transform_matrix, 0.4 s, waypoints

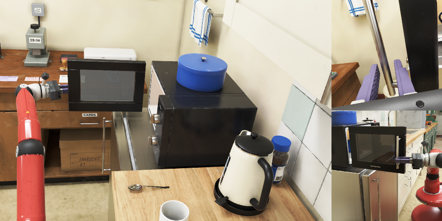R 639 387 955, 86 -51 0, -51 -86 0, 26. Camera -430 -747 1698, 76 44 -47, 55 -83 10
matrix: 0.003 -0.512 0.859 0.639 0.001 -0.859 -0.512 0.387 1.000 0.003 -0.002 0.955; gripper: 0.026

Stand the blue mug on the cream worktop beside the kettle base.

matrix: 0.003 -0.520 0.854 0.567 0.002 -0.854 -0.520 0.415 1.000 0.004 -0.001 0.961
